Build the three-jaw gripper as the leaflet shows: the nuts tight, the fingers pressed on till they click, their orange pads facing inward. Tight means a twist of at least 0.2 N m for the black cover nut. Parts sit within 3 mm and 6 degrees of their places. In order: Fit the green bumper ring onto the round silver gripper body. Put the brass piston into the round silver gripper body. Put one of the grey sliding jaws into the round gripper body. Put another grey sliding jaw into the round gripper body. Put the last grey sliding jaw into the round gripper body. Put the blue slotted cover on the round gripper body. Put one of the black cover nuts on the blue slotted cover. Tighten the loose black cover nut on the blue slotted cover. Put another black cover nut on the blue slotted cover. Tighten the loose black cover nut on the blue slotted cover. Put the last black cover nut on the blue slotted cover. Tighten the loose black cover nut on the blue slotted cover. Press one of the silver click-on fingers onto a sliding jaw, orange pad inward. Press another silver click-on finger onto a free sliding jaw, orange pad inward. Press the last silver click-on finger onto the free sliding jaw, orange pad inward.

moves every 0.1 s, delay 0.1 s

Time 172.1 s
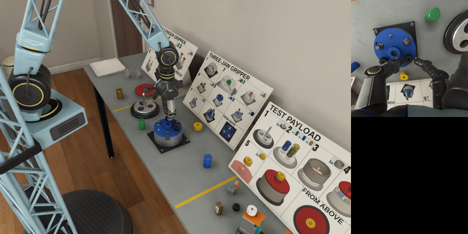C537 R494671478500600500461500592025t500475676i530624657m500523678r470625657e428507464

R500500500500451500500t500502500m500498500
R500501500500456500500t500505500m500495500e504501488
R500502500500464500500
R499503500500479500500t500505500m500495500
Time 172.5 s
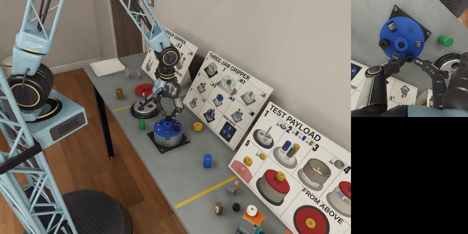C537 R494671478500600500411500546021t500476676i530624657m500521678r470625657e430508458

R500504500500494500500t500502500m500499500
R500503500500513500500t500503499i500499501m500495498r500498502
R500502500500529500500t500504498i500495504m500493497r500496504
R500502500500543500500i500494505r500495504
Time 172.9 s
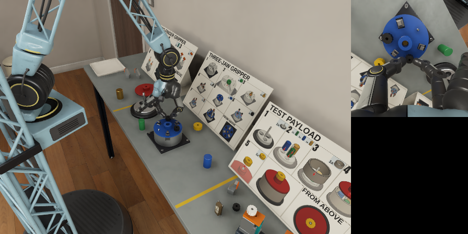C537 R494672478500600500406500534014t500480676i530624657m500518678r470625657e431508457

R500501500500551500500t500503499i500493505m500494498r500496504
R500501500500554500500i500494505r500496503
R500502500500554500500r500495504
R500502500500554500500
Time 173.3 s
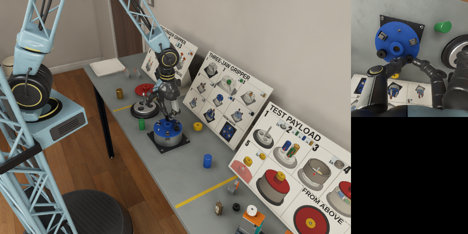C537 R494672478500600500447500585013t500480675i530617663m500517677r470619662e430508463

R500501500500555500500
R500501500501555500500e496502522
R500502500501555500500
R499502500500554501500
